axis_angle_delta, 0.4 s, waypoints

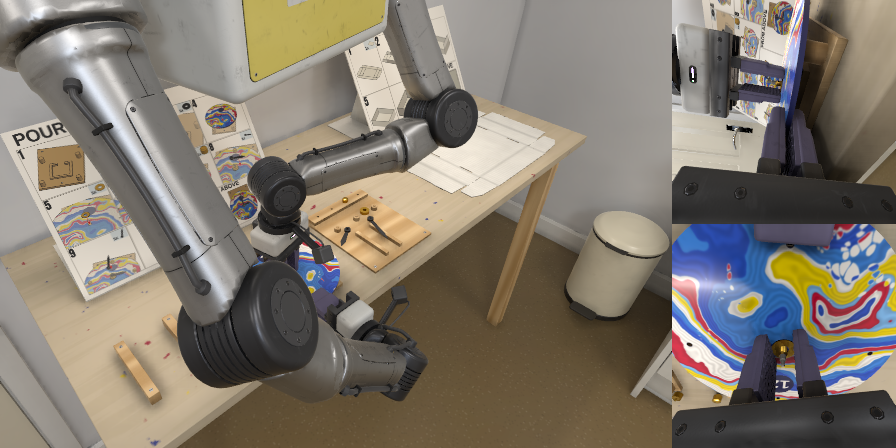R 6 0 42, 0 0 -100, -3 100 0, 20. L -84 19 28, 97 -22 0, 0 0 -100, 4. Base. Camera -399 448 624, 43 -65 -63, -83 -56 1

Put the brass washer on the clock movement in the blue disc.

right gripper: 3.5
left position: 0.0 0.0 0.0; rotation: -0.73 0.02 -0.69 0.2; gripper: 0.0
base: 0.0 0.0 0.0
